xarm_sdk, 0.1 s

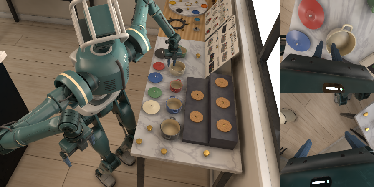R 275 -381 350, 0 0 -100, 0 100 0, 110. L 110 533 74, 0 0 -100, 66 75 0, 27. Base. Camera 737 -598 1216, -41 52 -75, 78 63 1
right.set_servo_cartesian([274.8, -381.3, 349.5, 180.0, 0.0, 180.0])
right.set_gripper_position(850)
left.set_servo_cartesian([109.6, 533.0, 74.1, -179.9, -0.1, 138.5])
left.set_gripper_position(209)
base.move(0.0, 0.0, 0.0)

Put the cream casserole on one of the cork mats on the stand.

left.set_servo_cartesian([109.6, 533.0, 69.1, -180.0, -0.1, 138.7])
base.move(0.0, -0.2, 0.0)
